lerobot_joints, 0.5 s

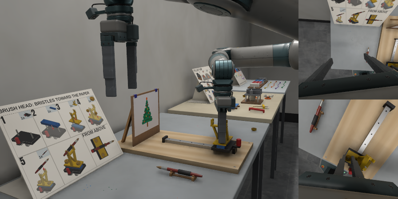R joints 88 32 -96 130 -96 86 -91, 439 -104 881, 0 0 -100, 16 -99 0, 22. L joints 112 37 -98 81 107 -98 44, 673 264 1121, 0 0 -100, 0 -100 0, 128. Torso joints 674. Base. Camera 387 915 1214, 31 -94 -18, -95 -31 -3
{"right_j1.pos": 87.6, "right_j2.pos": 32.3, "right_j3.pos": -96.0, "right_j4.pos": 130.0, "right_j5.pos": -96.4, "right_j6.pos": 85.9, "right_j7.pos": -91.2, "right_grip.pos": 17, "left_j1.pos": 112.3, "left_j2.pos": 36.8, "left_j3.pos": -97.7, "left_j4.pos": 80.6, "left_j5.pos": 106.5, "left_j6.pos": -98.5, "left_j7.pos": 43.9, "left_grip.pos": 100, "t1.pos": 674.5, "forward.pos": 0.0, "left.pos": 0.0, "turn_left.pos": 0.0}

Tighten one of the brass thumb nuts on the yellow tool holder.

{"right_j1.pos": 85.2, "right_j2.pos": 32.4, "right_j3.pos": -93.3, "right_j4.pos": 129.9, "right_j5.pos": -97.0, "right_j6.pos": 88.2, "right_j7.pos": -16.0, "right_grip.pos": 0, "left_j1.pos": 112.3, "left_j2.pos": 36.8, "left_j3.pos": -97.7, "left_j4.pos": 80.5, "left_j5.pos": 106.5, "left_j6.pos": -98.5, "left_j7.pos": 43.8, "left_grip.pos": 100, "t1.pos": 674.1, "forward.pos": -0.1, "left.pos": 0.2, "turn_left.pos": 0.0}
